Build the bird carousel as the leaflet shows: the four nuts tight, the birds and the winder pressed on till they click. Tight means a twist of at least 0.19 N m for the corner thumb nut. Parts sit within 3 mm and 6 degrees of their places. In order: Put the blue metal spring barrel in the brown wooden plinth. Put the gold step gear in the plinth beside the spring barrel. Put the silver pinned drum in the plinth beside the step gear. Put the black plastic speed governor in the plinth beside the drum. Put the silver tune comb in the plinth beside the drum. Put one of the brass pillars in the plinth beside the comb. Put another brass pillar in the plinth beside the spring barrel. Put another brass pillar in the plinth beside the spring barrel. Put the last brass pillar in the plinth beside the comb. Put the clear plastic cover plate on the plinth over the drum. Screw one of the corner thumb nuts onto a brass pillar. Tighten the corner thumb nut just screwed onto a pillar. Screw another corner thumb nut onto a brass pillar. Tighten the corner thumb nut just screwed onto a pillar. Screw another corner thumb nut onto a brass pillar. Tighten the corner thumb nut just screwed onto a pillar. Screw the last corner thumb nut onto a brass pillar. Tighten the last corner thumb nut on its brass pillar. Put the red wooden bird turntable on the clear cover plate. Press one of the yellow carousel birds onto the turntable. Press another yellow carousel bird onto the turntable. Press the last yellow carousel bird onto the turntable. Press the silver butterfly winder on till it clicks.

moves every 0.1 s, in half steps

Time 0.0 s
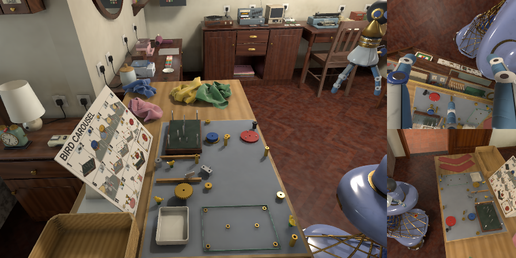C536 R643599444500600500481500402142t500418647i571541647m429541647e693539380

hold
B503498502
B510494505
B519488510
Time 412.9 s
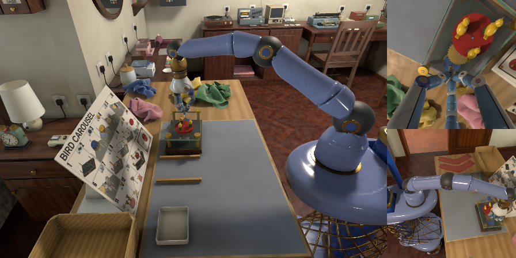C536 R482630464506600500400506503002t500489647i507504645m494504646e554561433

R500512502
R502512500
R500512500
hold
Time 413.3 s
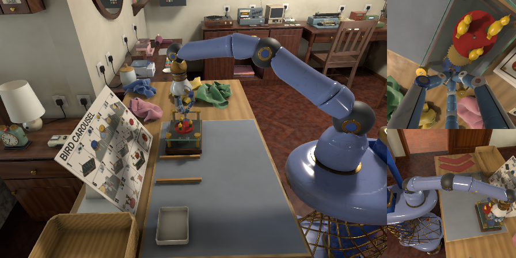C536 R482633464506600500400506503002t500489647i507504645m494504646e554562434

hold
hold
R500504500
R500508500
R500510500
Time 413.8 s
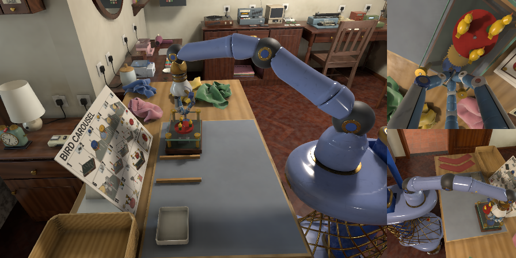C536 R482634464506600500400506503002t500489647i507504645m494504646e554563434

R500510498
hold
R500506498t500511494i498494498
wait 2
R500500500
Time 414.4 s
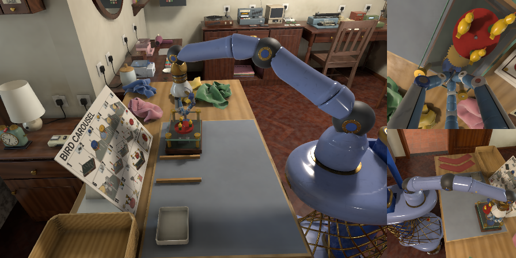C536 R482634464506600500400506503002t500489646i507504645m494504646e554562434

R500494500
R500494498
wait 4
R500498498
R500500498
R500502498
hold
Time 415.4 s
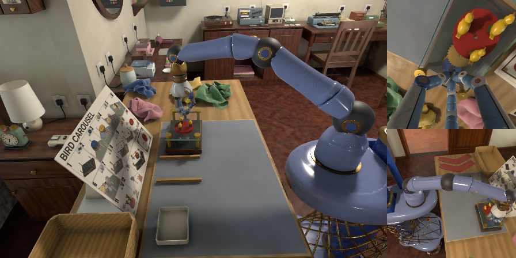C536 R482634464506600500400506503002t500489647i507504645m493504646e554562434

hold
R500500498500500498500t500505498i499497499m502497499
Rt500499500i499500500m501500500
Ri501500500m499500500
Rt500499500i502501500m498501500
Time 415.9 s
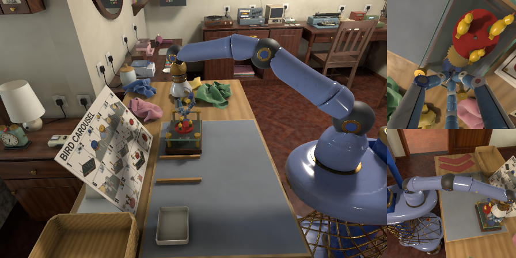C536 R482634464507600500400507503004t500487647i507505646m493505647e553563434

Rt500498500i503501500
Ri503501500m497501500
Rt500495500i506503501m493504500
Rt500496499i506503501
